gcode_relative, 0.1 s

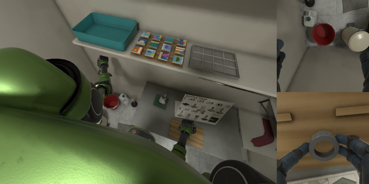R 356 -330 59, -1 2 -100, -12 99 2, 42, tips 0 -29 144, 12 29 146, -12 30 146. L 442 593 199, 0 0 -100, -100 0 0, 126, tips 0 75 145, 12 -74 147, -12 -74 147. Base. Camera 90 30 1029, 41 20 -89, 45 -89 0

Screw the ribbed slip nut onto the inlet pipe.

T1 G91 G1 X7.5 Y10.5 Z12.6 A0.4 B0.2 C3.9 S27.0
